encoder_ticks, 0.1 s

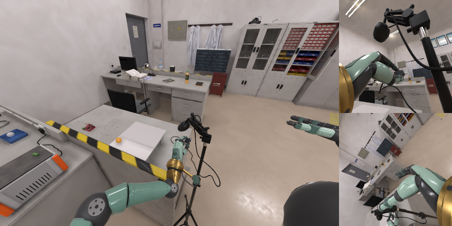R joints 170 -17 -114 122 77 -97 0, 218 -360 1359, 93 38 -3, 35 -87 -34, 81, tips 13 -10 103, 18 89 104, 3 90 105. L joints 91 -18 64 75 -21 65 -21, 447 -240 1119, 52 -79 -32, -61 -8 -79, 5, tips 13 -27 104, 13 -51 105, 5 -37 53. Torso joints 749. Camera 138 -36 1510, 78 -30 -55, -36 -93 0
3982,1859,747,3435,2928,943,2052,81,13,-10,103,18,89,104,3,90,105,3086,1840,2773,2901,1813,2793,1803,5,13,-27,104,13,-51,105,5,-37,53,749

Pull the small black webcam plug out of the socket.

3982,1857,746,3433,2928,942,2055,81,13,-10,103,18,89,104,3,90,105,3108,1818,2789,2860,1801,2749,1800,0,14,-36,102,15,-41,102,5,-38,53,749
